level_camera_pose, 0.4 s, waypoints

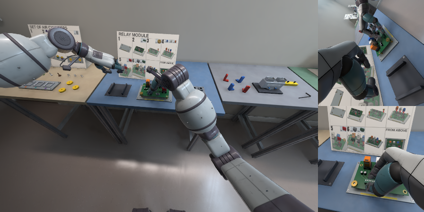R -51 433 481, -54 84 5, 21 7 98, 1, tips 22 41 153, 25 70 155, 9 55 78. L -262 359 562, 8 87 49, -100 6 5, 17, tips 25 -32 133, 25 -85 135, 9 -54 92. Base. Camera 493, 0 77 64, 100 0 0
R487608370446584505521507598001t500500500i500500500m500500500 L434590390508587549400506505017t500500500i500500500m500500500 B500500500

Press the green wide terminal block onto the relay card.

R488609370446584506520505598000t504529488i505473488m500500502
